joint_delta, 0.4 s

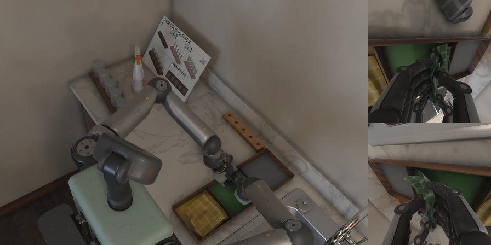R joints 105 24 -125 105 -39 -16 -17, 605 -51 975, 44 23 -87, -89 0 -45, 2, tips 0 -8 146, 23 0 145, 0 11 149, -23 3 146. L joints 100 22 -115 105 -54 -22 -13, 588 37 977, 44 -15 -88, 89 0 45, 1, tips 0 17 145, 23 -1 145, 0 -3 148, -23 2 146. Torso joints 810. Base. Camera -133 -447 2320, 42 49 -76, 81 -58 8

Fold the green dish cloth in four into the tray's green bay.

R486510500543500448511498t500511495i500499499m500489496r500497499 L497501479546510458532499t500493498i500501500m500507497r500502499 B500500500
